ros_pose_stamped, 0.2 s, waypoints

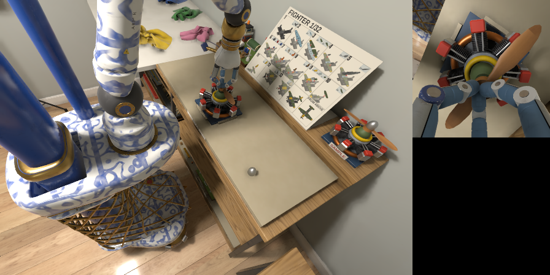R 419 41 986, 0 0 -100, 100 3 0, 0, tips 0 -11 145, 6 3 142, -6 0 142. Base. Camera 36 -443 1451, 36 49 -80, 88 -47 10
pose: {position: {x: 0.4189, y: 0.0409, z: 0.9861}, orientation: {x: -0.695, y: -0.719, z: 0.001, w: 0.002}}
gripper: {position: 0.0000}
thumb: {thumb_x: 0.0000, thumb_y: -0.0111, thumb_z: 0.1448}
index: {index_x: 0.0056, index_y: 0.0028, index_z: 0.1421}
middle: {middle_x: -0.0058, middle_y: -0.0001, middle_z: 0.1418}
base: {forward: 0.0000, left: 0.0000, turn_left: 0.000}

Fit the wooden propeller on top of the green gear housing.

pose: {position: {x: 0.4213, y: 0.0411, z: 0.9929}, orientation: {x: -0.695, y: -0.719, z: -0.001, w: -0.001}}
thumb: {thumb_x: 0.0000, thumb_y: -0.0039, thumb_z: 0.1412}
index: {index_x: 0.0009, index_y: 0.0000, index_z: 0.1394}
middle: {middle_x: 0.0004, middle_y: 0.0002, middle_z: 0.1390}
base: {forward: 0.0001, left: 0.0000, turn_left: 0.000}
